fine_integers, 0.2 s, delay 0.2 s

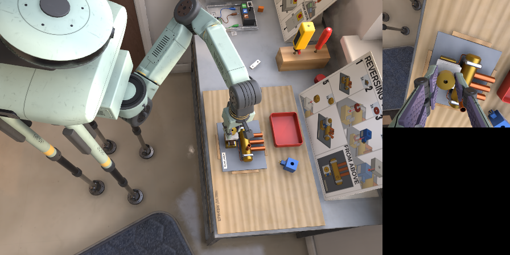R 581 -14 106, -1 1 -100, 85 52 0, 27. Base. Camera 510 -438 1053, -7 39 -92, 98 17 0
58119,-1378,10560,-15348,-27286,-79,2688,0,0,0

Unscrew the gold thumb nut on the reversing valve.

58116,-1370,10577,-15346,-27287,-79,4307,-19,-5,0
